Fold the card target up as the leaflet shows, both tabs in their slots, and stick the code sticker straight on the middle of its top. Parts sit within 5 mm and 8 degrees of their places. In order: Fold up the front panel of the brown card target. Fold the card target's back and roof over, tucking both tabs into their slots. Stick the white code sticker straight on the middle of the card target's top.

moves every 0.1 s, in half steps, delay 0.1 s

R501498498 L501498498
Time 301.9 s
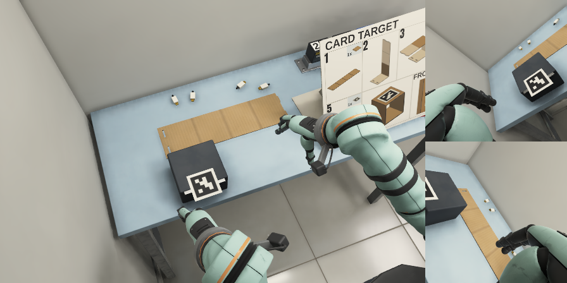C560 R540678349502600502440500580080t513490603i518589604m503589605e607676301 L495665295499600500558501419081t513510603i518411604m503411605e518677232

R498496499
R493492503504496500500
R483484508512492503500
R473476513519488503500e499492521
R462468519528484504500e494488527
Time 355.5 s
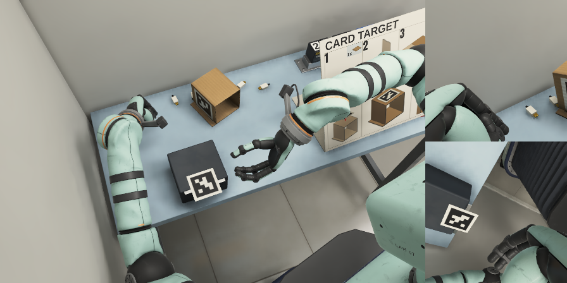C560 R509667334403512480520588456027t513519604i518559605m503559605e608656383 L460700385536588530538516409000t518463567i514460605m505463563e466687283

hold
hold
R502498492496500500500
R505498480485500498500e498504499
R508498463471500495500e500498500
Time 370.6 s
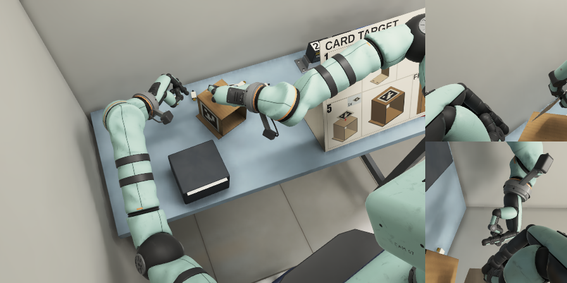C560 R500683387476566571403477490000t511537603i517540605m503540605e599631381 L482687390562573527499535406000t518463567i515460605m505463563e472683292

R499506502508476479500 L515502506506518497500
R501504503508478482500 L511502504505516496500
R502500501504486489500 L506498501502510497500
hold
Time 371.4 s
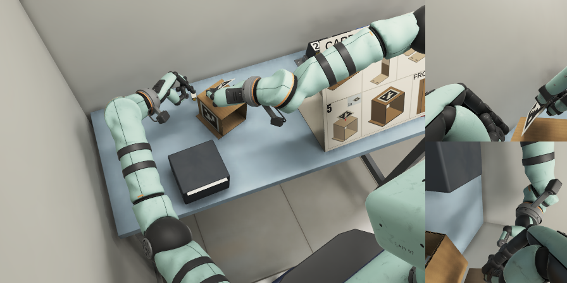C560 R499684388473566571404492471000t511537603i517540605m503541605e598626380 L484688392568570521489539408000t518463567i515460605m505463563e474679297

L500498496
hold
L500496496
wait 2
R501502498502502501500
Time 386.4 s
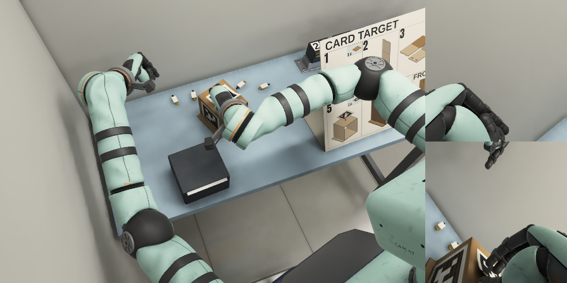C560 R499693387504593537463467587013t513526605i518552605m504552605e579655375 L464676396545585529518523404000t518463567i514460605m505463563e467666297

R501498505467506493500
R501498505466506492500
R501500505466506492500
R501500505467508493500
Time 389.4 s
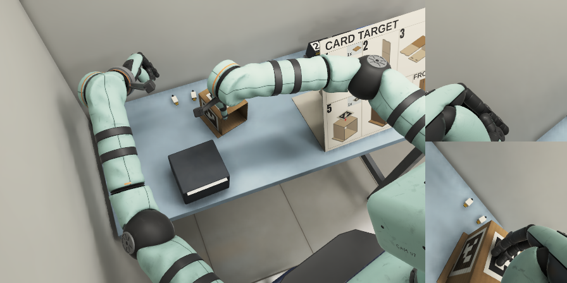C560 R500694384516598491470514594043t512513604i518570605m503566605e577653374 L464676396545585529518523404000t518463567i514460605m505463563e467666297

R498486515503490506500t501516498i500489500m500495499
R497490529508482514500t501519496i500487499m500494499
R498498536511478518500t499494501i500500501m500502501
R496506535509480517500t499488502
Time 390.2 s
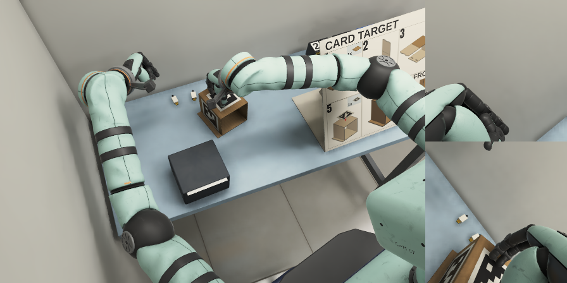C560 R499695394504600499453502588038t512514605i518565606m503565605e584657377 L464676396545585529518523404000t518463567i514460605m505463563e467666297

R504504498
hold
hold
R505504499494500515500
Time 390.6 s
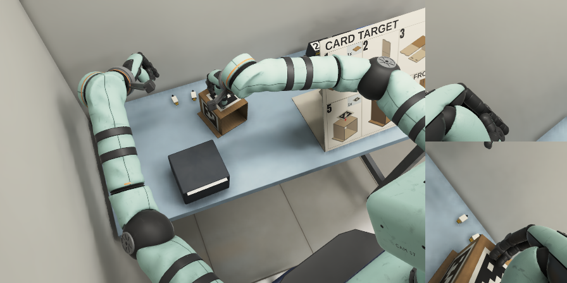C560 R499695393504600500453502588039t512514605i518566606m503565605e584658377 L464676396545585529518523404000t518463567i514460605m505463563e467666297

R507506500491500527500
R505506499493500519500
R504506498
R503500499
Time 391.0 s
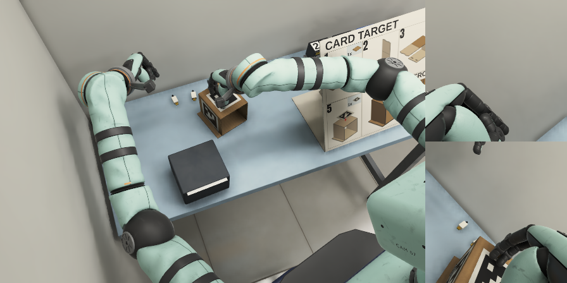C560 R499695394490599496453499588039t512514605i518565606m504565604e590661379 L464676396545585529518523404000t518463567i514460605m505463563e467666297

R504492500t500499500m500500501
R516486509
R529486517
R532494516
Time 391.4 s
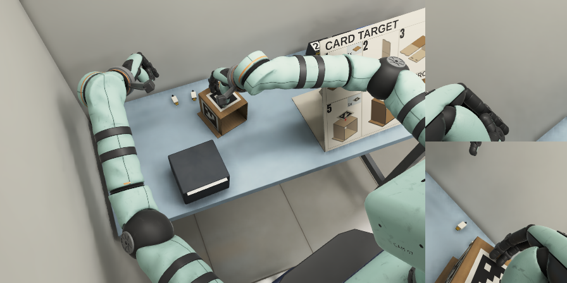C560 R501693395490599496453499588039t512513605i518565606m504566605e593660380 L463676396545585529518523404000t518463567i514460605m505463563e467666297

R528502516
R516508509
R504512500
R500508496
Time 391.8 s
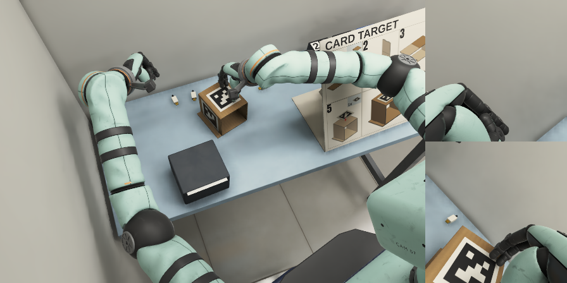C560 R506695398490599496453499588039t512513605i518565606m504565605e597661381 L464676396545585529518523404000t518463567i514460605m505463563e467666297

R500506496
hold
hold
R501494498
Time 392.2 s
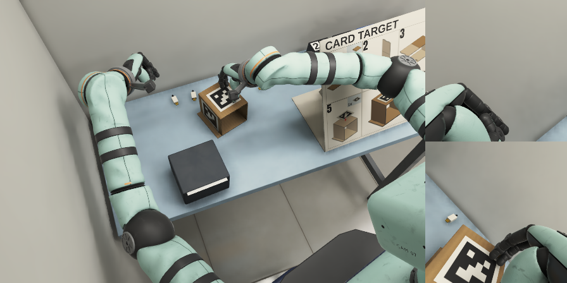C560 R506695398490599497453498588040t513513604i518565606m504566605e597661381 L464676396545585529518523404000t518463567i514460605m505463563e467666297

R502480497t500497500i500503500m500503501
R505458484t500493500i500507500m500507501
R512440468t500498500i500503500m500502500
R519430447t500494500i500506500m500506500
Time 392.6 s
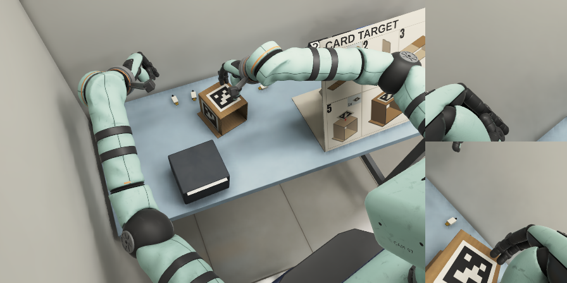C560 R507687395490599496453499588048t512509605i518570606m504570606e597657381 L464676397545585529518523404000t518463567i514460605m505463563e467666297

R527428430t500498500i500502500m500502500
R527434421t500492500i500507500m500508500
R522444418t500488500i500511500m500511500
R519458430t500487500i500512500m500512500
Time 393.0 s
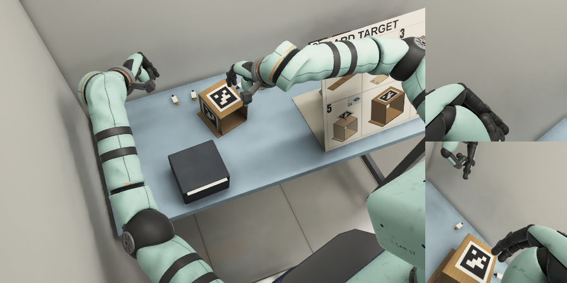C560 R512673379490599496453498588062t512502605i518576606m504577606e598647382 L464676396545585529518523404000t518463567i514460605m505463563e467666297

R516470449
R509482473m500504499
Ri500501500
R504498498
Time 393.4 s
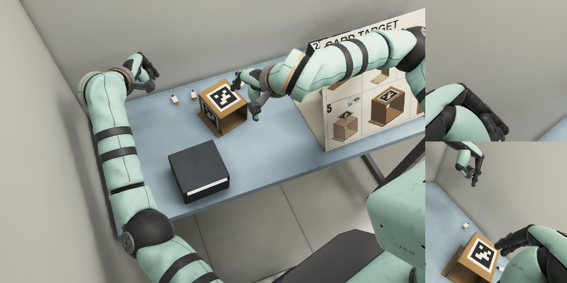C560 R514670372490599496453499588079t512493604i518585606m503585605e598642382 L464676396545585529518523404000t518463567i514460605m505463563e467666297

hold
hold
hold
hold
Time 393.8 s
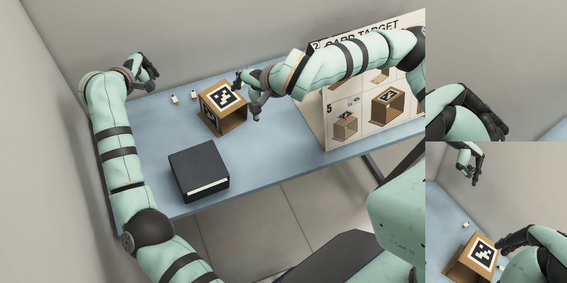C560 R514670372490599496453499588079t512493604i518585605m503585605e598642382 L464676396545585529518523404000t518463567i514460605m505463563e467666297

hold
hold
hold
hold
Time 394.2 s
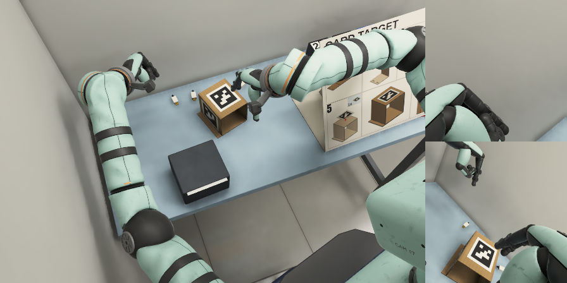C560 R514670372490599496453499588079t512493604i518585606m503585605e598642382 L464676396545585529518523404000t518463567i514460605m505463563e467666297

done
